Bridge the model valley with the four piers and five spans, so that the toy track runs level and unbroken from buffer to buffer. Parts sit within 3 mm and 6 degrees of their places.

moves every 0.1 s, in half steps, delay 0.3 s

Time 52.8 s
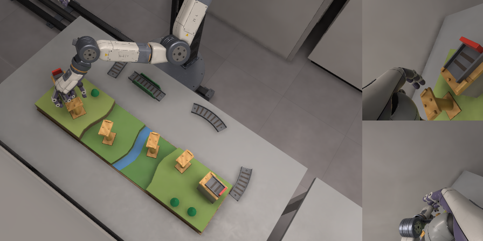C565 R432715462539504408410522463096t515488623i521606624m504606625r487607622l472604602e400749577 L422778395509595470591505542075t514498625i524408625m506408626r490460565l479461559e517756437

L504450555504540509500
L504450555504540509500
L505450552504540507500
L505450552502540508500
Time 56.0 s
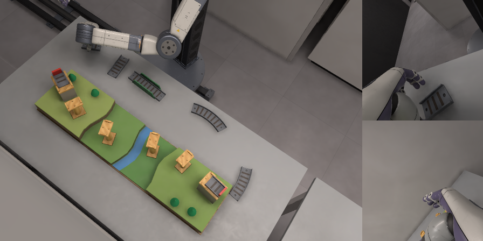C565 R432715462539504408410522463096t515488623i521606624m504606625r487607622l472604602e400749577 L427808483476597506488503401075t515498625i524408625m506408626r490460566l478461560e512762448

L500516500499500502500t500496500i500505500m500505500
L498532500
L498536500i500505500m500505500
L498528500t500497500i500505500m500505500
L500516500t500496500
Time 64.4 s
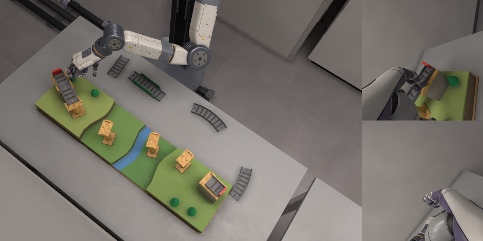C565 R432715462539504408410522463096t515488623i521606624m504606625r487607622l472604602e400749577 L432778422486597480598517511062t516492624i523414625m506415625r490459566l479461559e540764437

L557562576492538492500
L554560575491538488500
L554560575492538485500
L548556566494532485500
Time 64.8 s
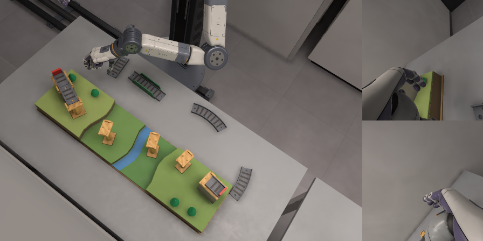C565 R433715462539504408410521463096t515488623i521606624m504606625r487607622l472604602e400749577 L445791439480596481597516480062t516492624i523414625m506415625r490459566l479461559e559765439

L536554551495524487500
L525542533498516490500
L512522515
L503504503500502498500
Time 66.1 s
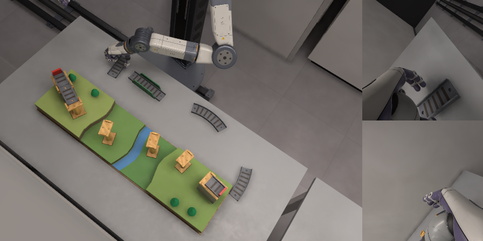C565 R433715462539504408410522463096t515488623i521606624m504606625r487607622l472604602e400749577 L458809456486597479588502452061t516490624i523415625m506415625r490459566l479461559e565765440

L500506500i501500500
L502504500500500500500i500499500
hold
Li500498500
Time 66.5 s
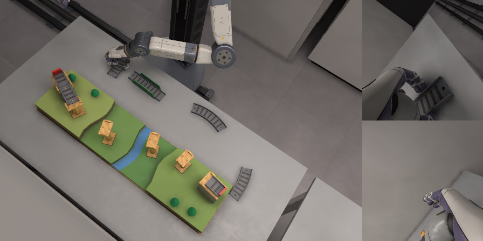C565 R433715462539504408410522463096t515488623i521606624m504606625r487607622l472604602e400749577 L458814456486597479588503452053t515485624i524418625m506418625r490460565l478461559e565766442

Lt501488500i500512500m500512500
hold
Lm500511500
Lt500496499i500501499m500501499r500500499l501500499
Lt501490498i500502499m500504498r500500497l501500497
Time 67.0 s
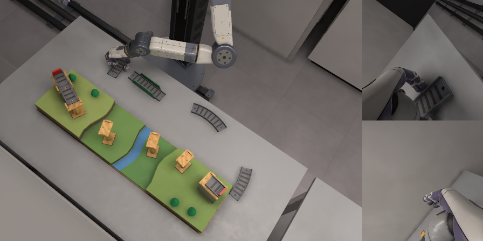C565 R433715462539504408410521463096t515488623i521606624m504606625r487607622l472604602e400749577 L458814456485597479588503452054t514487625i523418626m506418626r490460566l478461560e566766442

Lt501484496i500505498m500506497
L501490498t501485497m500507498r500500497l501500497
L501468496500498500500t501484497i499509499m500510498r500500497l501500497
L511446477499494502500
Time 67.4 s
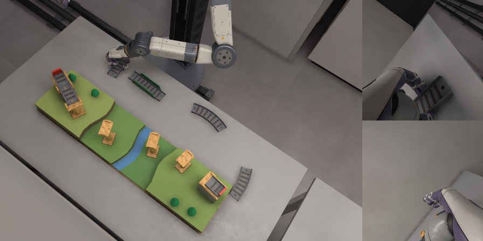C565 R433715462539504408410522463096t515488623i521606624m504606625r487607622l472604602e400749577 L458814456485597480588503452040t515479624i523424625m506425625r490460564l479461558e566766442

L531436451499486504500r500500497l500500498
L547440426500480506500r500500497l500500498
L556450413500476508500t500489498i500505499m500506498l500500498
L559460408499474511500t500487497i500506499m500507498r500499497l500499498
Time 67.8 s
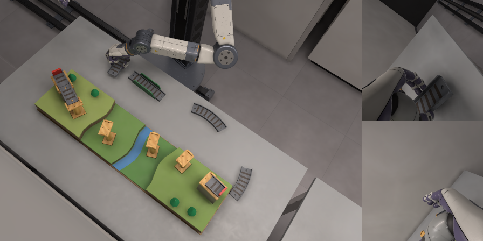C565 R432715462539503408410522463096t515488623i521606624m504606625r487607622l472604602e400749577 L460806451485596478590504456039t515480624i523425625m506426625r491460561l479461555e569763439

L559462408499474511500t500489498i500505499m500506498
L559462407500474508500l500499499
L557462407500474506500r499499499l500499499
L557464407501474506500t501488498
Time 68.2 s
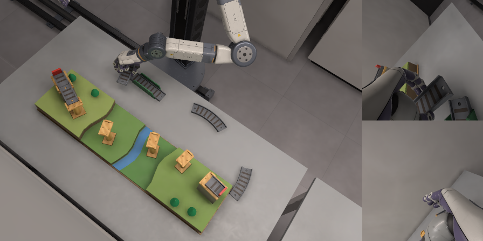C565 R433715462539504408410522463096t515488623i521606624m504606625r487607622l472604602e400749577 L472796433483595475596510472040t515480624i524425625m506426625r491459557l479460552e584751435

L559462408501474506500t501486497i499506499m500508498r499499499l500499499
L559462408501474506500t501484497i499507499r500498499
L557462409501474506500t501483496
L557462409503474503500m499509498
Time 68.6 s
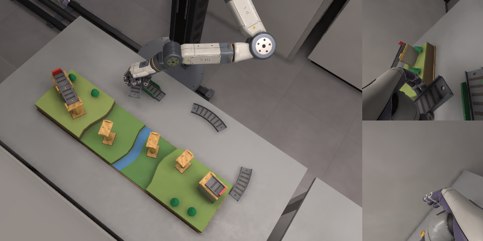C565 R432715462539504408410522463096t515488623i521606624m504606625r487607622l472604602e400749577 L482790417483595473598514488040t515480624i524425625m506426625r490459556l478459551e594741433

L559462407502472501500
L556462405502472501500
L557462407504474501500t501489498i500505499m500507498
L557462407504474499500
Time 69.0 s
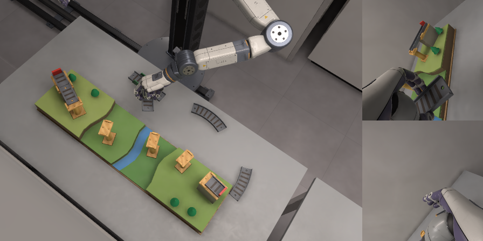C565 R433715462539504408410522463096t515488623i521606624m504606625r487607622l472604602e400749577 L494782398485595472598518506039t515479624i523425625m506425625r490457556l478459551e602724431

L557462407503472497500
L557462407503472497500t500487498i500506500
L557462407505472497500t500485497i499507499m500508498
L558464405505472495500t500483496m500509497
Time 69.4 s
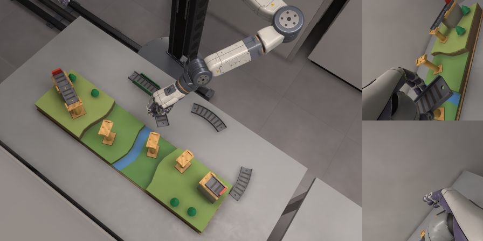C565 R432715462539504408410522463096t515488623i521606624m504606625r487607622l472604602e400749577 L506774379490596472595517525040t515480624i524425625m506426625r490457556l478459551e605705428

L558470403504472493500i499507499
L560484402504472491500t501483497
L560508404504470491500t501485497i500506499m499508498
L556528405504470491500t501484497i499507499m499509498
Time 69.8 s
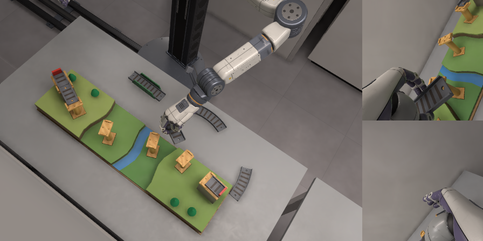C565 R432715462539503408410522463096t515488623i521606624m504606625r487607622l472604602e400749577 L518767360498597474589514544039t515480624i523426625m507426625r490457556l478459551e604698428

L555538408501472489500
L547542418501476489500
L539542434499480490500i500507499
L523534459498486492500
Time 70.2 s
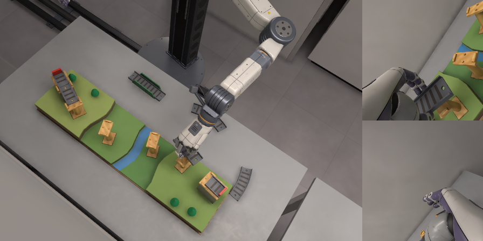C565 R433715462539504408410522463096t515488623i521606624m504606625r487607622l472604602e400749577 L530769341508597479579507561039t515480624i523426625m506426625r490457556l478459551e601718427

L510518481
hold
Lt501489498i500505499m500506498
hold
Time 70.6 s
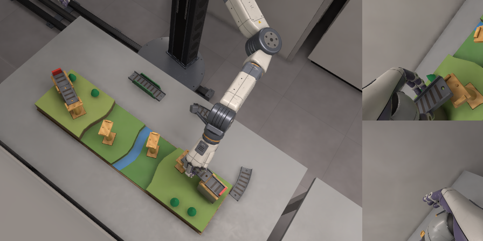C565 R432715462539504408410522463096t515488623i521606624m504606625r487607622l472604602e400749577 L537776329516597481570503571039t515480624i524426625m506426625r490457556l478459551e591728424

L500502500
L502508501502502501500
L503514503502504501500
L503516503500504502500
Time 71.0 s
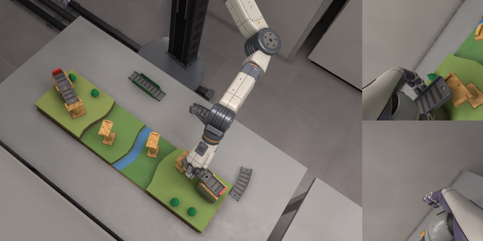C565 R432715462539504408410522463096t515488623i521606624m504606625r487607622l472604602e400749577 L537776329516597480571503571040t515480624i524425625m506426625r490457556l478459551e591728424

L500514502
L500514500
L500514500
L500510500
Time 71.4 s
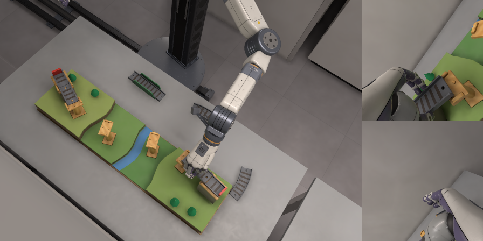C565 R432715462539504408410522463096t515488623i521606624m504606625r487607622l472604602e400749577 L538779329515597480572503569040t515480624i524425625m506426625r490457556l478459551e591728424

L500504500
Lt501487498
Lt501486497i499506499m500507498
Lt501484497i499507499m500508498
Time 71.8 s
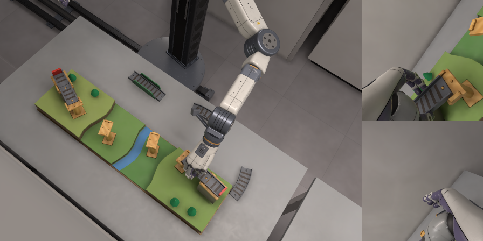C565 R432715462539504408410522463096t515488623i521606624m504606625r487607622l472604602e400749577 L538781329515597480572503569040t515480624i524425625m506426625r490457556l478459551e591729425

Lt501483497m500509498
Lt501487498i499505500m500507499
Lt500496500i500502500m500502500
Lt500501500i500499500m500499500
Lt500503500i500497500m500497500
Lt500505500i500495500m500495500
Lt500512500i500489500m500489500r500502504l500500503
Lt500509500i500492500m500492500r500501504l500501503
Lr500502507l501502506
Lr500500504l500501504
L500500500r500500504l500500503
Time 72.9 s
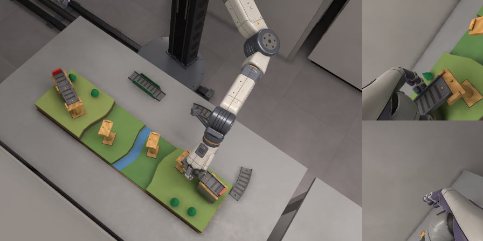C565 R432715462539504408410522463096t515488623i521606624m504606625r487607622l472604602e400749577 L538781329515597480572503569052t515486625i524419626m506420625r490457556l478459551e591730425

L500496500r500500502l500500502
L500478502500502500500r500500502
L504458509500504500500
L514444531500514502500r500501501l500500501
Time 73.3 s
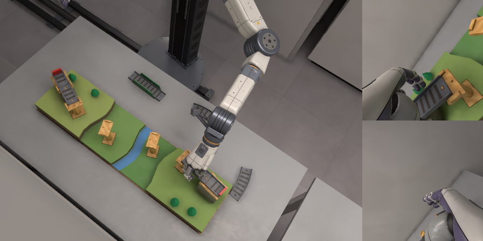C565 R432715462539504408410522463096t515488623i521606624m504606625r487607622l472604602e400749577 L538781329515597480572503569062t515492624i524415625m506415625r490459563l478460557e591729425

L521446557499524502500r500501501e574402524
L521472575499532502500e574348522
Re500500500 L516508580500532500500r500500501e537324509
L519536582502532500500l501501501e509350504
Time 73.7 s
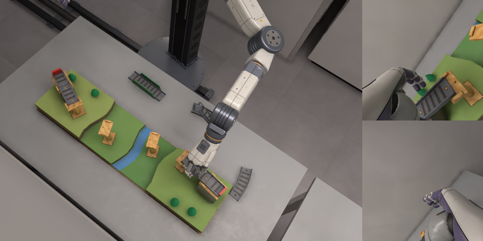C565 R432715462539504408410522463096t515488623i521606624m504606625r487607622l472604602e400749577 L539774332514597480575503566062t515492624i524415625m506415625r490459565l478460558e595725425

L527548582501532498500
L532556587501534496500
L533558589502536493500
L532558591506536490500
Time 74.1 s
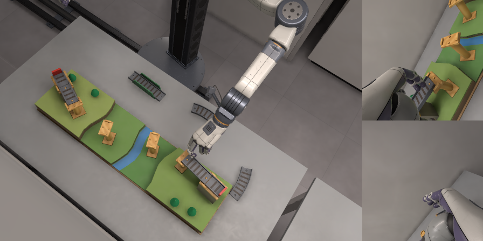C565 R433715462539503408410521463096t515488623i521606624m504606625r487607622l472604602e400749577 L542773347509597476588504548062t515492624i524415625m506415625r490460566l478461559e604694428

L527556590507536488500
L525556589511534485500
L522556585512534482500
L523552581512532482500
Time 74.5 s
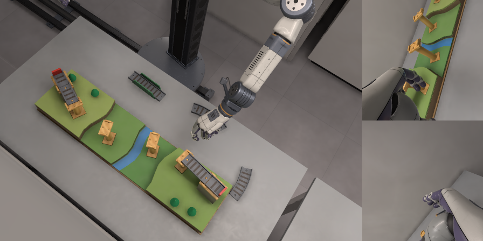C565 R433715462539504408410521463096t515488623i521606624m504606625r487607622l472604602e400749577 L548784365507597476597499526062t515492624i524415625m506415625r490460566l479461560e608687432

L522550577513530484500
L517538558514546482500
L506520531518578481500
L501504506520602480500
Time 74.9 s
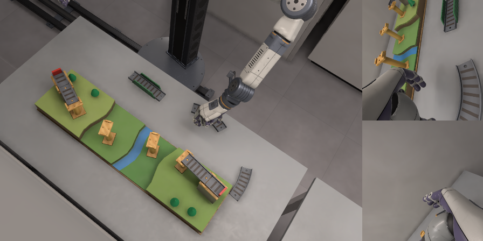C565 R432715462539504408410522463096t515488623i521606624m504606625r487607622l472604602e400749577 L553796383513597480599487502062t515492624i524415625m506415625r490460566l479461560e608687433

L501500498520612480500
L501500496520614480500
L501498496519612479500
L500498498519614479500
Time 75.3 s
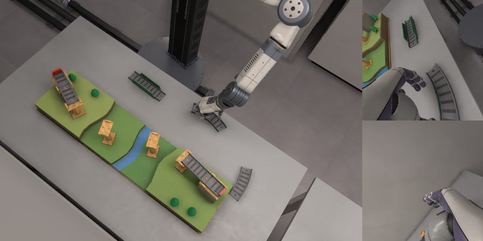C565 R432715462539504408410522463096t515488623i521606624m504606625r487607622l472604602e400749577 L555801391516597483580477445062t515492624i523415625m506415625r490460566l479461560e606699429

L500498498519614479500
L499498496519614479500
L499498496519614479500
L500506506518594481500
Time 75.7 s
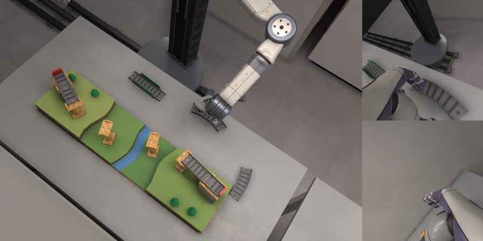C565 R433715462539504408410522463096t515488623i521606624m504606625r487607622l472604602e400749577 L556801391516597483513481403062t515492624i523415625m506415625r490460566l479461560e597716424

L504518524513558484500
L508530533509528487500
L510534531506512490500
L505526521505506495500
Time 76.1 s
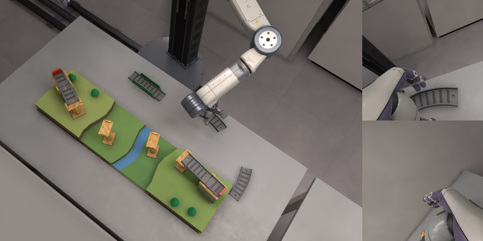C565 R432715462539504408410522463096t515488623i521606624m504606625r487607622l472604602e400749577 L556801391516597484449495414062t515492624i523415625m506415625r490460566l479461560e591723422

L502512510
hold
L500500500
hold
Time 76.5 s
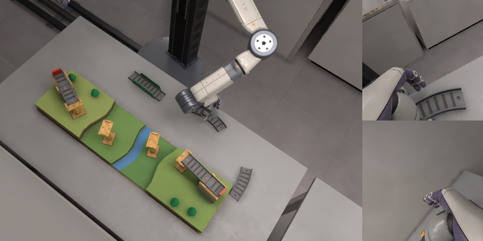C565 R433715462539504408410522463096t515488623i521606624m504606625r487607622l472604602e400749577 L558807397521597487438503422062t515492624i523415625m506415625r490460566l479461560e590726423

L500504500t500499500m500501500
L500520500t500494500i500503500m500503500r500500499l500500499
L500536500498500499500t500499500i501500500m500501500r499500500l500499500
L500538500t500493500i500504500m500504500r500500499l500500499
L500530498t500501500i500501500m500500499r500500501l500500501
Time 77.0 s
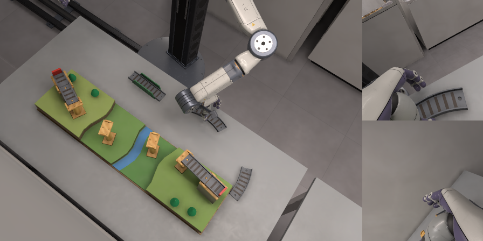C565 R432715462539504408410522463096t515488623i521606624m504606625r487607622l472604602e400749577 L558808397521597487438503422062t515492624i523415625m506415625r490460566l479461560e589727423

L500516500m500500499
Lm500499500
Lt500503500m500499501
hold
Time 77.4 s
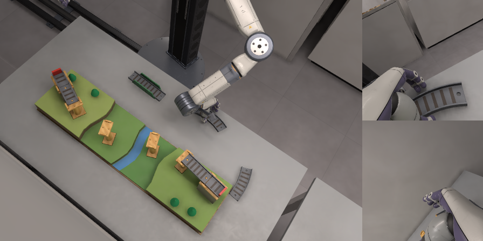C565 R432715462539504408410522463096t515488623i521606624m504606625r487607622l472604602e400749577 L558814397521597486438503422054t515487624i524417625m506418625r490460566l479461559e588730423

Lt500502500m500498501l500500499
Lt500488500i500512500m500511501
hold
Lt500488500m500512500
Lt500497499i500501499m500502499r500500499
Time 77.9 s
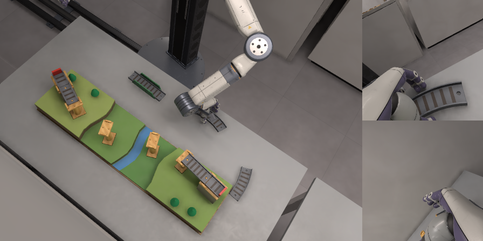C565 R432715462539503408410522463096t515488623i521606624m504606625r487607622l472604602e400749577 L558814397522597486438503422055t515488625i524419626m506418625r490460567l478461560e587730423

Lt501490498i499504499m499502499r500500497l501499498
Lt502485496i499507498m499504498
L493494498499498502500t501486497r500500497l501499497
L483476496495494505500t501485497i499511498m500509498r500500497
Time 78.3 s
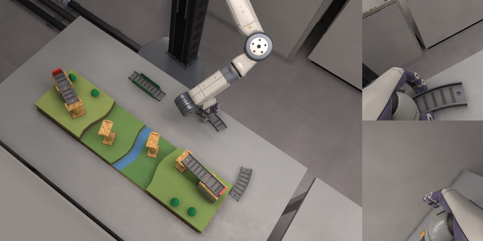C565 R432715462539504408410522463096t515488623i521606624m504606625r487607622l472604602e400749577 L558814397522597486438503422041t515481624i524425625m507424625r490460566l479461559e587730423

L470464495491490506500r500500497l500500498
L464466495489488507500r500500497l500500498
L468478496488466509500t502484497m500507499r500500497l500500498
L483490498485428514500e519478503
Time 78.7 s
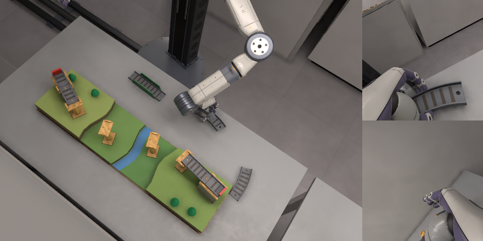C565 R433715462539504408410522463096t515488623i521606624m504606625r487607622l472604602e400749577 L554811397520597484440499420039t515480624i524426625m507426625r490460562l479460556e588729423

L496498499480400520500r500499497l500499498e540464510
L501500498479388522500t502485498i499509499m499506499l500499498
L502500500479386524500t502484497i499510498m499507498l500499498
L502498500479386524500r499499498l500499498
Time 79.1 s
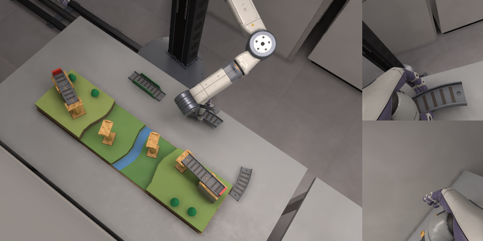C565 R432715462539503408410522463096t515488623i521606624m504606625r487607622l472604602e400749577 L550808396519597482470488405039t515480624i524426625m507426625r490460559l479460554e589727423

L500498500479384522500i499510498
L500498500479384522500t501483496
L483492498479404522500
L455480493481436521500
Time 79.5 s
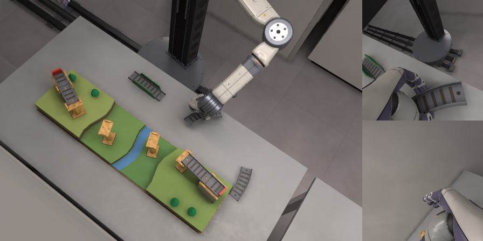C565 R433715462539504408410521463096t515488623i521606624m504606625r487607622l472604602e400749577 L550808396518597482547475416039t515480624i524427625m506426625r490458557l478458551e600716426

L427470490482462519500
L414466485482470519500t501486498i499508499m500505499r500499500
L410464486485470520500t501489498i499507499m500504499
L408464486485470522500
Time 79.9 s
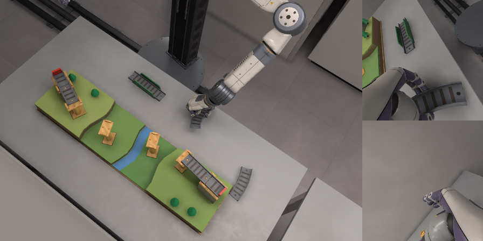C565 R433715462539503408410521463096t515488623i521606624m504606625r487607622l472604602e400749577 L544805395516596479589477460039t515480624i524427625m506426625r490458556l478458551e605700429

L406462487487470522500
L403462485491468521500m500504499
L403460484493468522500
L403462484497468521500
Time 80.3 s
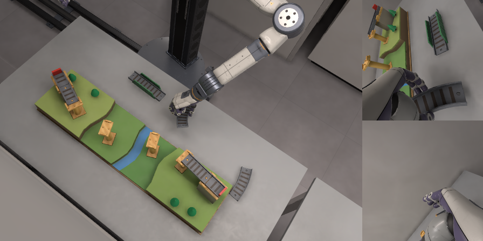C565 R433715462539504408410522463096t515488623i521606624m504606625r487607622l472604602e400749577 L526798392508595471597486481040t515481624i523426625m506426625r490457556l478458551e605701429

L405462483499468521500e470560487
L402460482504466522500e462570487
L404462481507468521500t501487498e456574489
L407464483509468520500t501488498
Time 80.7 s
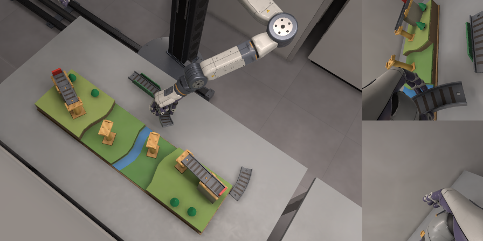C565 R433715462539504408410522463096t515488623i521606624m504606625r487607622l472604602e400749577 L503790388500595469600502507040t515481624i523426625m506426625r490457556l478458551e600715426

L407462483513468519500
L409462482515468517500t501487498
L411464482517470516500t501488498
L413466481520470513500t501487498i499508499m500505499
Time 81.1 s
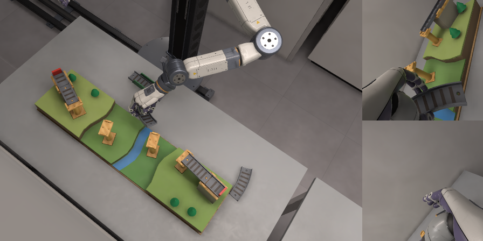C565 R432715462539504408410522463096t515488623i521606624m504606625r487607622l472604602e400749577 L486783385494596473595513526040t515480624i523426625m506426625r490457556l478458551e593726425

L415466483522470513500t501488498i499507499m500504499
L415466483524472512500
L417470484523472511500t501486497i499509498m500505498
L419476483525474508500t501488498i500507499m500504499
